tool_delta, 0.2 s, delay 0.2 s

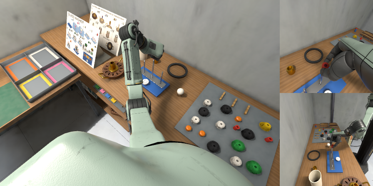R 90 532 644, 7 90 42, 98 0 -17, 7, tips 20 38 149, 21 75 150, 8 54 76, -13 51 68. Base. Camera 767, 0 82 57, 100 0 0

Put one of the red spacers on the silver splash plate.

R491498526500500500493t501515496i502486496m500500500r500500500
